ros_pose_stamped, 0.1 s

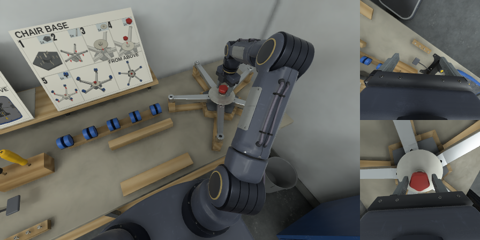R 489 -493 900, 0 0 -100, -99 -13 0, 62. L 228 423 1083, 0 0 -100, -48 88 0, 110. Base. Camera 37 -31 1507, 51 -24 -82, -43 -90 0
right_pose: {position: {x: 0.4894, y: -0.4929, z: 0.9002}, orientation: {x: 0.750, y: -0.661, z: 0.000, w: 0.001}}
right_gripper: {position: 0.0620}
left_pose: {position: {x: 0.2279, y: 0.4232, z: 1.0834}, orientation: {x: -0.249, y: 0.969, z: 0.000, w: 0.002}}
left_gripper: {position: 0.1100}
base: {forward: 0.0000, left: 0.0000, turn_left: 0.000}

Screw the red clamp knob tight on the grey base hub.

right_pose: {position: {x: 0.4893, y: -0.4933, z: 0.8995}, orientation: {x: 0.819, y: -0.574, z: 0.002, w: 0.000}}
right_gripper: {position: 0.0220}
left_pose: {position: {x: 0.2276, y: 0.4233, z: 1.0834}, orientation: {x: -0.249, y: 0.969, z: -0.001, w: 0.002}}
base: {forward: 0.0001, left: 0.0000, turn_left: 0.000}
